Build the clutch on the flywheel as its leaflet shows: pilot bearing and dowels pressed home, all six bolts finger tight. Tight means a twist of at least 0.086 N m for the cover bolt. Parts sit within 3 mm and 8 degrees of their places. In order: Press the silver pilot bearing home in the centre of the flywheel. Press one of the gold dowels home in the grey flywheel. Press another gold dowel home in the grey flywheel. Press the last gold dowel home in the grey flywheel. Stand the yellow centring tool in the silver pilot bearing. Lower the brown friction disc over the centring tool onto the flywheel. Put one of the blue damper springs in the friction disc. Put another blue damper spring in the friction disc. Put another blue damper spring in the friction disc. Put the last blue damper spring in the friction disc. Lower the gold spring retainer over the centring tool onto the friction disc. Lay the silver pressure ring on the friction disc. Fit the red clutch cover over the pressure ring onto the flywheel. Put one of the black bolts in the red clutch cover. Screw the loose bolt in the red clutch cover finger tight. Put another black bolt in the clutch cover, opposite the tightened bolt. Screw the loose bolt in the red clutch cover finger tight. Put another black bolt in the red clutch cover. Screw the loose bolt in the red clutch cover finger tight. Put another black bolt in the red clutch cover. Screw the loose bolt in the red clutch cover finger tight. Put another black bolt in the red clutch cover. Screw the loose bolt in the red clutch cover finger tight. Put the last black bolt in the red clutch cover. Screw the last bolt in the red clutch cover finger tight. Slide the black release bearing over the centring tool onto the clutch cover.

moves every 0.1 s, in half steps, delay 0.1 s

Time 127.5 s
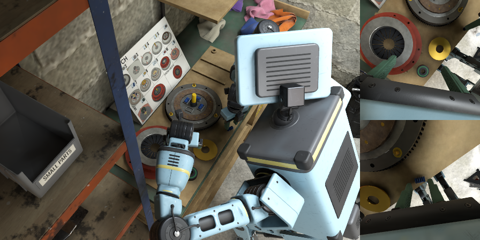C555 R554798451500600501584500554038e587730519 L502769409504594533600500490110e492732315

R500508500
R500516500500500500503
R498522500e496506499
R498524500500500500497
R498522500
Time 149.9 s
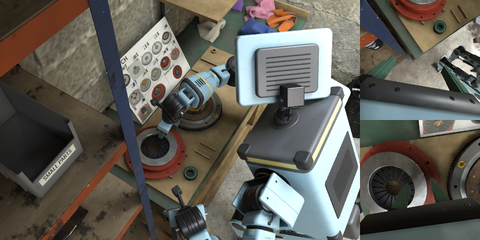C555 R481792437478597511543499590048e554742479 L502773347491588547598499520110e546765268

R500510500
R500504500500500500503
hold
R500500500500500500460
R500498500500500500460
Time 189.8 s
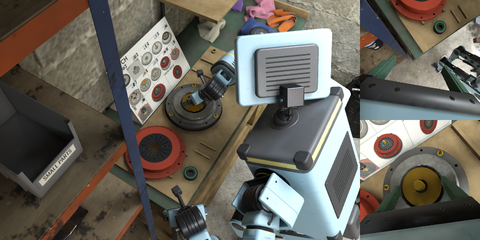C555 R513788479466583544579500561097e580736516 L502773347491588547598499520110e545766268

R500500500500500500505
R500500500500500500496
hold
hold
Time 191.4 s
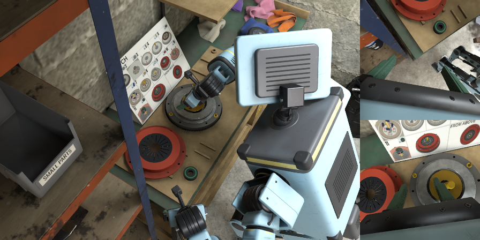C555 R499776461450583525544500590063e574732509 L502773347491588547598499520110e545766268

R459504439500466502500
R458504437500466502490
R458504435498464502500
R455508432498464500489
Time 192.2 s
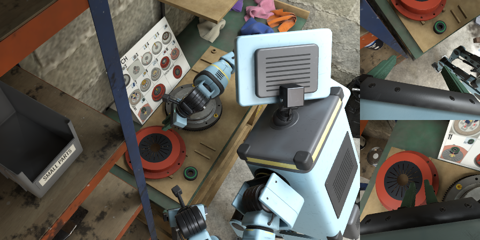C555 R481780434443582499497500600021e562738496 L502773347491588547598499520110e545766268

R463530440498474502500
R472528453498480502500
R481526467500486502500
R488524480500492502500
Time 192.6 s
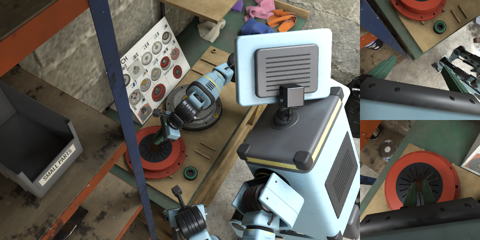C555 R473787422443582488480500598014e557744486 L502773347491588547598499520110e545766268

R493524487
R494522493500500500503
R497514496500500500500
R500504500500500500495
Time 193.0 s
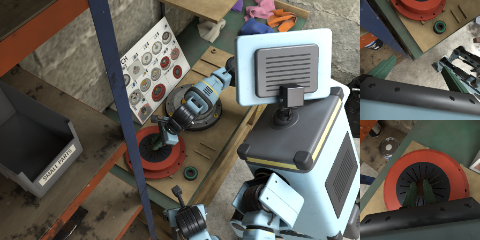C555 R472792420443581487478500598017e555747483 L502773347491588547598499520110e545766268

hold
hold
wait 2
R498504500
R498508500
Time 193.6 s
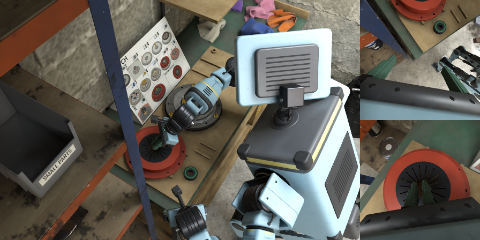C555 R472792420443581487478500598012e555747483 L502773347491588547598499520110e545766268

R498512500
R500512500
R500512500
R500508502500500500520
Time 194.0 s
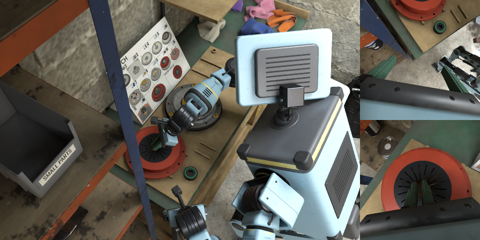C555 R471794420443581487478500597012e555749483 L502773347491588547598499520110e545766268

hold
R500502500
hold
hold
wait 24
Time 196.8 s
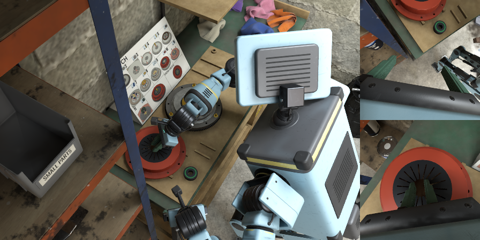C555 R471795420443581487478500597021e555749484 L502773347491588547598499520110e545766268

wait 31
R500498500
R500494500
R500490500
R502484500
R502480500
R500478500
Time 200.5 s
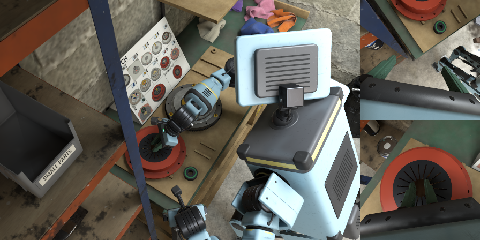C555 R471794420443582487478500598021e555749484 L502773347491588547598499520110e545766268

hold
hold
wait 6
R504492499
hold
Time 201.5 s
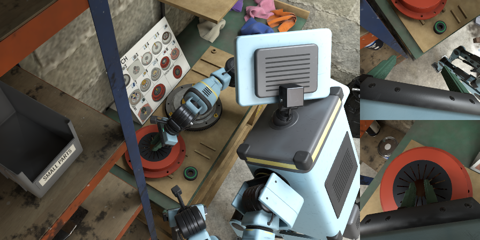C555 R471793420444582487478500597021e555748483 L502773347491588547598499520110e545766268

hold
hold
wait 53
R502488500
R502482500
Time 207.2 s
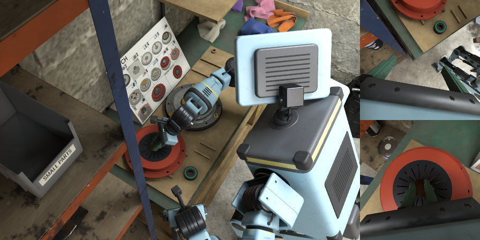C555 R471793420444582487478500598021e555748483 L502773347491588547598499520110e545766268

R502474500
R502468502
R502462502
R503460504498500502500
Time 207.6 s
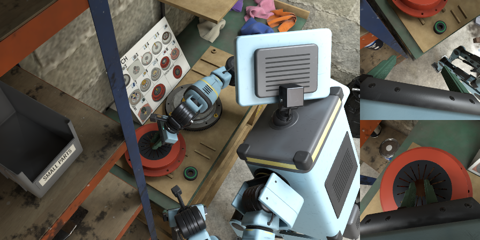C555 R471789420444582487478500597021e555746483 L502773347491588547598499520110e545766268

R503456505
R506454509
R513454516
R519458525
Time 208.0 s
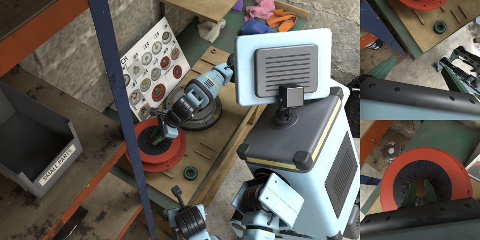C555 R472781421443581487477500597021e556742484 L502773347491588547598499520110e545766268

R526460535500500502500
R531464539
R533466540
R531468542
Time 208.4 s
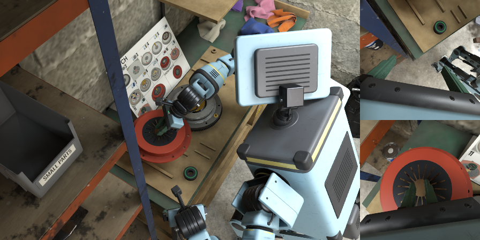C555 R477774429443581487477500597021e560739491 L502773347491588547598499520110e545766268

R530470545
R530470545
R530470545e533482542
R532472544
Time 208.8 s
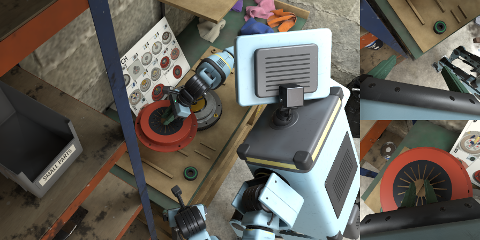C555 R484769438443581487477500597021e566737500 L502773347491588547598499520110e545766268

R534478546
R534484546
R535490548
R535492548
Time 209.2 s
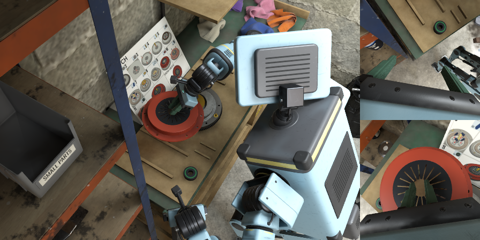C555 R491766448443581487477500597021e573735509 L502773347491588547598499520110e545766268

R535492548
R535492548
R537492547
R536492546
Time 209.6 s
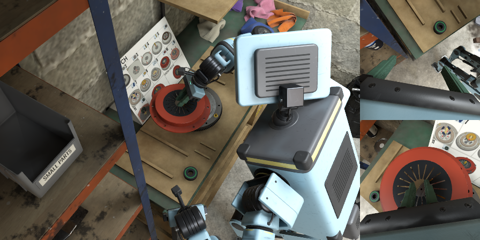C555 R499766460443581487477500597021e584737520 L502773347491588547598499520110e545766268

R534494546
R532494546
R532494546
R534492544e549498527
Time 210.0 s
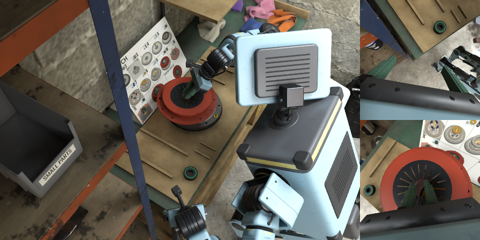C555 R505766468443581487477500597021e591739525 L502773347491588547598499520110e545766268

R531494540
R528496535
R522506526
R516514517
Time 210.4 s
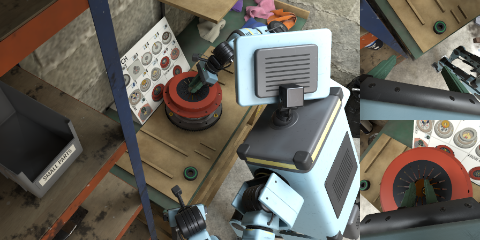C555 R511767477443581487477500597021e600740530 L502773347491588547598499520110e545766268

R508520511
R505522503
R502520502
R502516500
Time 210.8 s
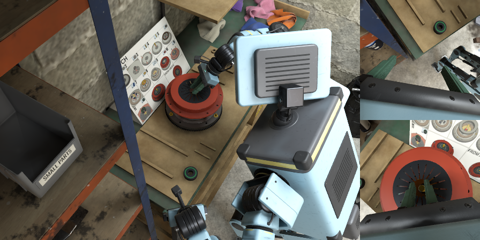C555 R512773478443581487477500597021e603743532 L502773347491588547598499520110e545766268

R502510500
R504506499
hold
R502494500
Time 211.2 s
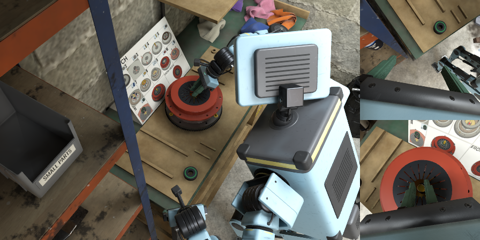C555 R512777479443581487477500597021e604745532 L502773347491588547598499520110e545766268

hold
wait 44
R504496499
R504498497
R504504499
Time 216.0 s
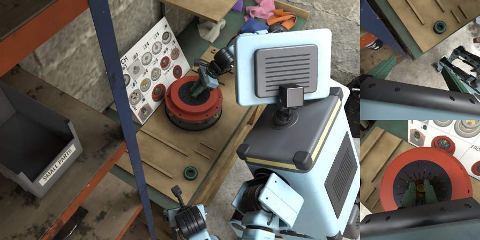C555 R512777479443581487477500597021e604745532 L502773347491588547598499520110e545766268

R502506500
R502508500
R502508500
R504512499
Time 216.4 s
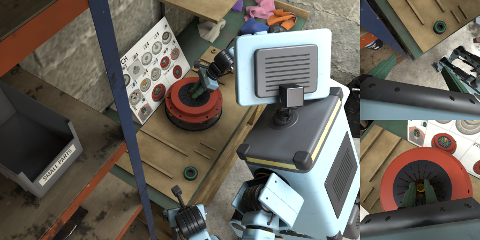C555 R512779478443581487477500597021e604747532 L502773347491588547598499520110e545766268

R504512499
R502508500
R502504500
R502502500
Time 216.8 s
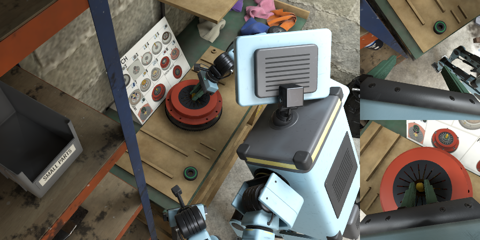C555 R512783478443581487477500597021e604749533 L502773347491588547598499520110e545766268

R504500499
hold
hold
R502492500
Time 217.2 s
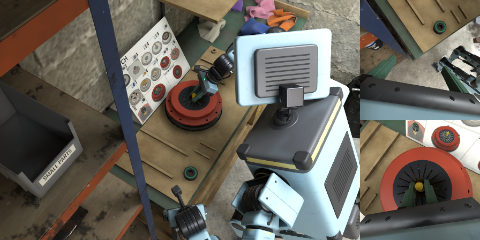C555 R512785478443581487477500597021e604750533 L502773347491588547598499520110e545766268

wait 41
R502494500
hold
R504496499
R504496499
R504498499
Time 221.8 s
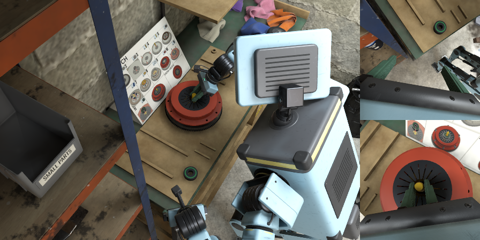C555 R512785478443581487477500597021e604750533 L502773347491588547598499520110e545766268

R502496500
R502496500
R502498500
R504498499
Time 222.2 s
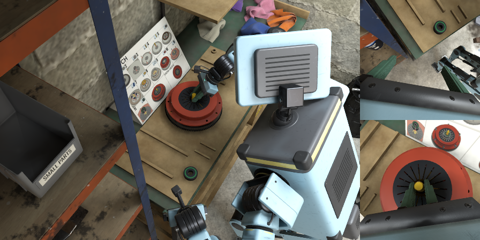C555 R512786478443581487478500597021e604750533 L502773347491588547598499520110e545766268

R504498499
hold
hold
hold
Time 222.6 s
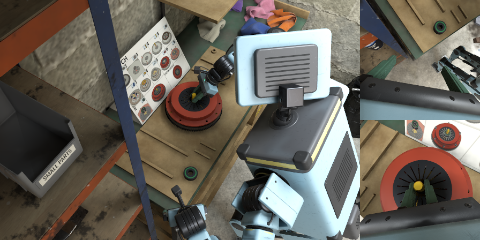C555 R513787479443581487478500597021e604751533 L502773347491588547598499520110e545766268

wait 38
R502496498
R502498498
R502500500
R502498500
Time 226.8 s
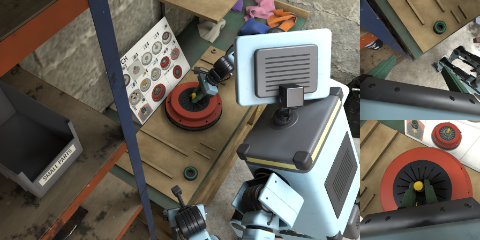C555 R512788478443581487478500597021e604751533 L502773347491588547598499520110e545766268

R504500499
R504500499
R502500502
R502498502
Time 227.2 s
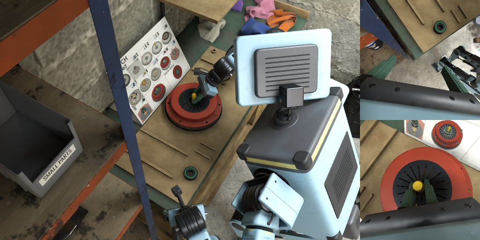C555 R513789478443581487478500597021e604752533 L502773347491588547598499520110e545766268

R502500500
R502502500
Re502492500
hold
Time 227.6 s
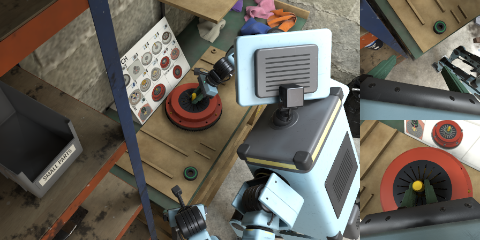C555 R512789478443581487478500597021e604752533 L502773347491588547598499520110e545766268

hold
hold
hold
hold
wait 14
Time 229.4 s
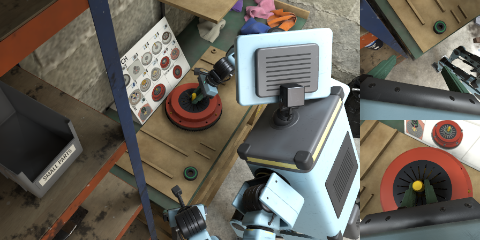C555 R512789478442581487478500597021e605751533 L502773347491588547598499520110e546765268

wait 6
R502502500500500500503
hold
hold
R502498500
R502494500500500500503
R502490500500500500503
R502486500500500500503
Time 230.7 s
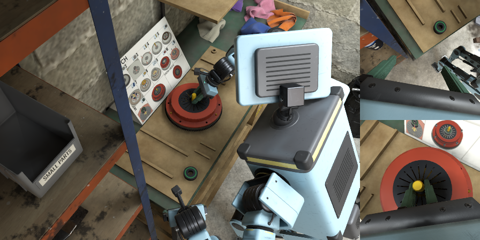C555 R513789478442581487478500597021e605751533 L502773347491588547598499520110e546765268

R502486500500500500503
R502486500500500500503
R502488500500500502503
R502490500500500502503
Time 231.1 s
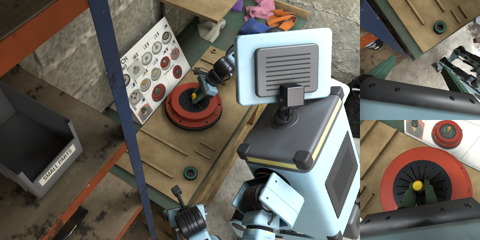C555 R513789479443581487478500597021e604751533 L502773347491588547598499520110e546765268

R502490500500500500503
R502492500500500500503
R502492500498500502503
R502492500498500502503
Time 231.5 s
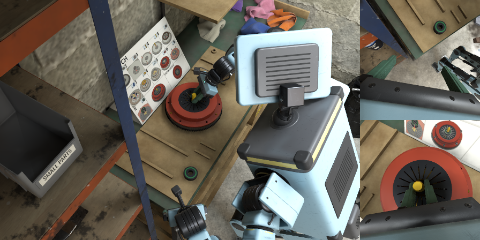C555 R513788479443581487477500597021e604750533 L502773347491588547598499520110e546765268

R502492500500500500503
R502492500500500500503
R502492500500500502503
R502492500500500502503
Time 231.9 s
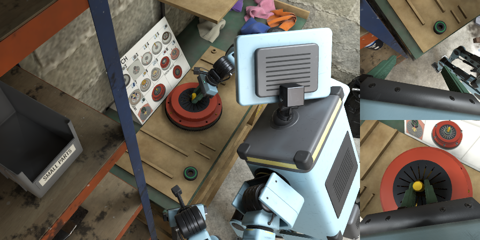C555 R512788479443581487477500597021e604750533 L502773347491588547598499520110e546765268

R502494500500500502503
R502494500500500500503
R504494499500500500503
R502494498500500502503
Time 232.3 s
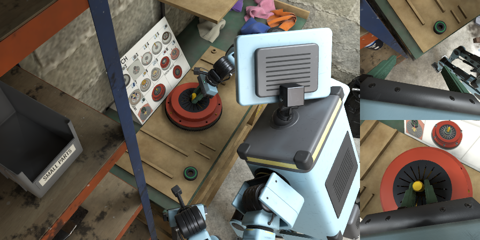C555 R512789479443581487477500597021e604751533 L502773347491588547598499520110e546765268

R502496498500500502503
R502498500500500500503
R502496500498500500497
hold
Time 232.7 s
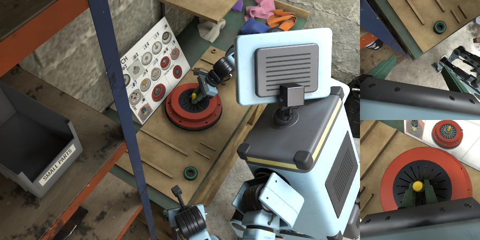C555 R512789478443581487478500597021e604751533 L502773347491588547598499520110e546765268

R504500501500500500500
hold
R502506500
hold
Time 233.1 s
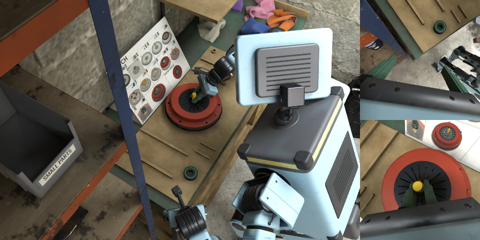C555 R512788478442581487478500597020e605751533 L502773347491588547598499520110e546765268

R502504500500500498504
hold
R502502500500500500500
R502502500500500500497
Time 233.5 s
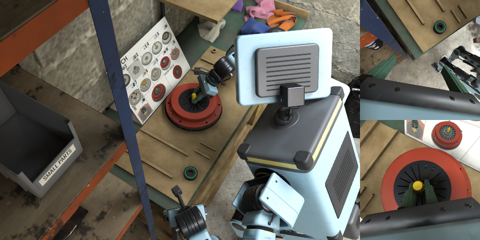C555 R513788478442581487478500597021e604751533 L502773347491588547598499520110e546765268

hold
hold
R500498500
R500496500
R500494500
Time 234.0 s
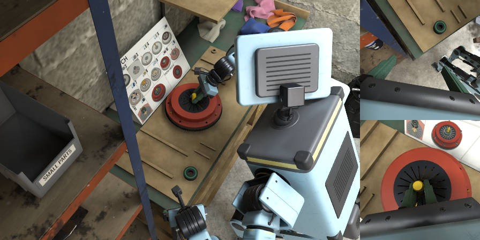C555 R513788478443581487478500597020e605751533 L502773347491588547598499520110e546765268

R500492500500500500511
hold
hold
R500500500
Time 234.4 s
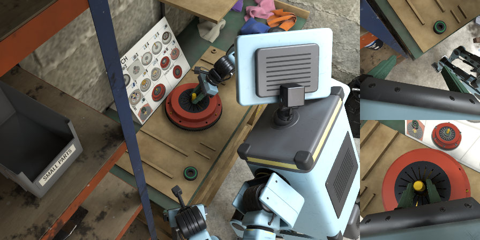C555 R513787478443581487478500597031e604750533 L502773347491588547598499520110e546765268

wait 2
R511494502
R524488505500500500505
R537484509
R543482511500502498500
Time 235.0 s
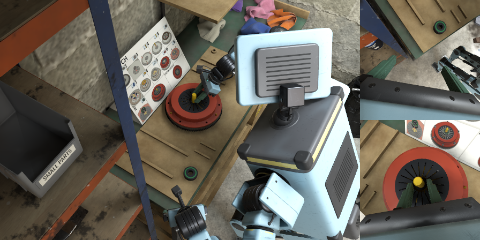C555 R516786479443581487478500597036e607750534 L502773347491588547598499520110e546765268

R549486518501508494496
R554494525499514488494
R562500534500520482500
R570502540500524480500
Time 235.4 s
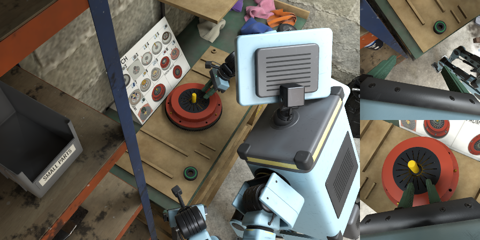C555 R527784483447584491485501599030e615748536 L502773347491588547598499520110e546765268

R575502546499526478500e551484508 Le498500500
R577502547501526475496e550484506
R579504545501526475500e548490504 Le496504501
R579504545501526475500e547494502
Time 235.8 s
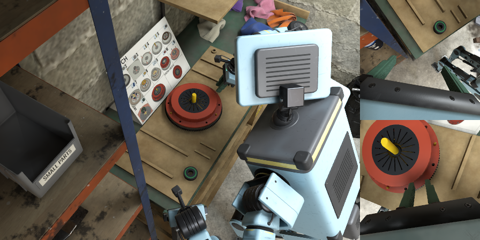C555 R543784493460592500504502600026e625745537 L502773347491588547598499520110e546765268

R579506547499528476500e551498501
R580504549497528476500 Le498502500
R579510553495528477500
R577510557494528479503e566508494
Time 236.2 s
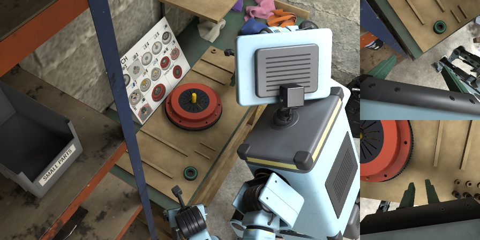C555 R562786504479598505527501596026e640746538 L502773347491588547598499520110e545766268

R576510560494528479500
R576512558494528479495
R568514551494524481500
R559514545495520485500
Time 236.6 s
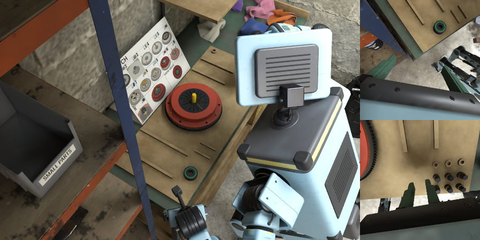C555 R577788515493600503544501590024e651748536 L502773347491588547598499520110e545766268

R542520534496516491500
R527524523499510494500
R513526514499504496500
R506524507
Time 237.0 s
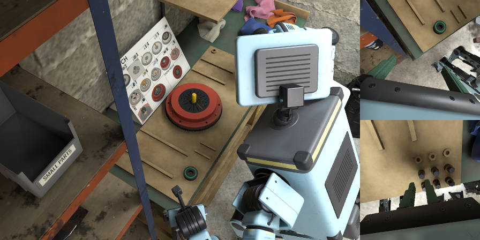C555 R585792521499600500553500585024e660751534 L502773347491588547598499520110e545766268

R503516504
hold
hold
hold
R498510500
